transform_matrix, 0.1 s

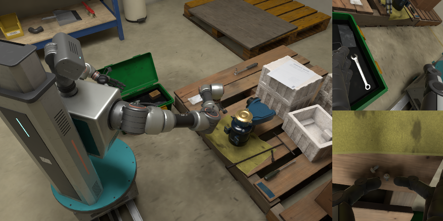R 626 -477 152, -2 1 -100, -90 43 2, 19, tips 0 -19 129, 23 99 132, 0 17 131, -23 100 131. L 487 98 338, -3 -86 -51, -87 -23 43, 126, tips 0 76 145, 23 -74 147, 0 -74 147, -23 -74 147. Base. Camera -503 -642 1399, 63 27 -72, 35 -93 -4
right matrix: -0.429 -0.903 -0.022 0.626 -0.903 0.429 0.010 -0.477 0.001 0.024 -1.000 0.152; gripper: 0.019; thumb: 0.000 -0.019 0.129; index: 0.023 0.099 0.132; middle: 0.000 0.017 0.131; ring: -0.023 0.100 0.131
left matrix: 0.492 -0.870 -0.025 0.487 -0.455 -0.232 -0.860 0.098 0.743 0.434 -0.510 0.338; gripper: 0.126; thumb: 0.000 0.076 0.145; index: 0.023 -0.074 0.147; middle: 0.000 -0.074 0.147; ring: -0.023 -0.074 0.147
base: 0.000 0.000 0.000

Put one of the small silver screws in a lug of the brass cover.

right matrix: -0.423 -0.906 -0.020 0.626 -0.906 0.423 0.008 -0.477 0.001 0.022 -1.000 0.141; index: 0.023 0.103 0.128; middle: 0.000 0.018 0.131; ring: -0.023 0.103 0.129
